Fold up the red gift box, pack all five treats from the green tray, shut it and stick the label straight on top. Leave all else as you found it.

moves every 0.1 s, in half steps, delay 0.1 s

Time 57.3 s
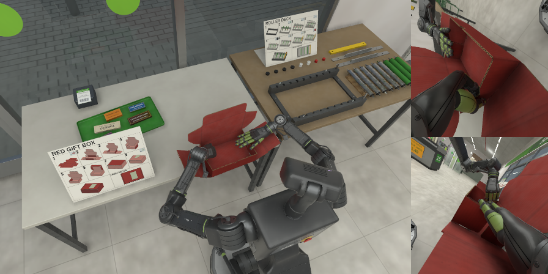C557 R572826451463590476416457468030t558603574i527643597m504654602r483642601l460623586e654794416 L505820434463584540410479461000t516463624i523449626m504449624r488452622l472451609e470794344

Rt500499501r499503496l500501496 L498502496496500498500t501504500i503493501m500494500r500495500l500495500
L498452494492498490500t500515499i502477499m500487500r500482500l499479500
Rt499499501l500501496 L498398492486496480500t499504500i499489498m500495501r500490500l500490500
Rt500499502l500501498 L500374488484494470500t499510500i498484498m500487501r500488500l500486500
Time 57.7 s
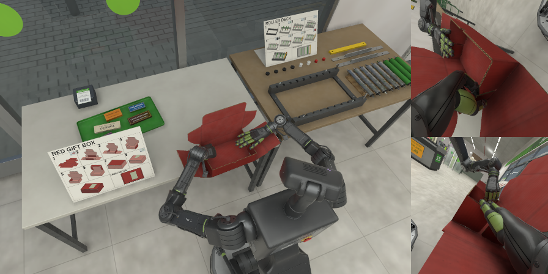C557 R572827451464590475415457469029t555604574i527643597m504654602r482642601l460624582e654794416 L505815433467588535410482461019t517473624i526437627m505440624r487440622l471438610e468790347

Rt502498502r500503495l500502499 L498376486484492466500t499501500i497496499m500493501r500493500l501494500
Rr500503495 L494382482484490458500t499510500i497489500m500485500r500490500l500486500
Rt500499503r500503495l500500502 L484394476486490450500t499503500i498498500m500495500l501494500
Rt502498503r500503495l501498504 L450432456490492448500t500512500i499488500m500487500r500485500l501489500
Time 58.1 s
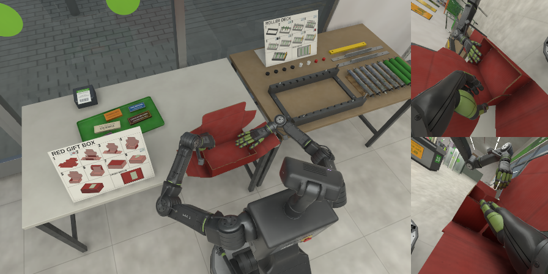C557 R572827451464590474415457469029t554604574i527643597m504654602r483643600l459626580e654794416 L506792430488596524409499458033t516477624i523428625m504430625r487431622l472428610e467783351

Rt501498502r499503495 L414470438496494448500t500509500
Rt502498502r500500499l500496505 L396494430500494448500t500508500i499493500l500493499
Rr500499500l500496505 L396504432504496452500l500496499
Rt501499501r500499500 L402532444508498462500
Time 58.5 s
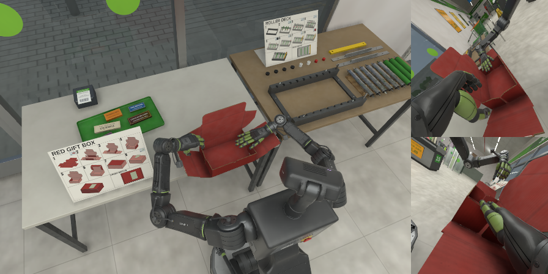C557 R572827451464590475415457469030t554604575i527643597m504654602r483643600l460625582e654794416 L492783418524595521418531453056t515488625i521417625m504417625r487417622l473417610e461785338

Rt502499501r500504495l500497504 L406560458510498472500
Rl500496504 L422582468512498478500
Rl500497503 L444594476512500480500
Rt502499500 L476618488510502482500
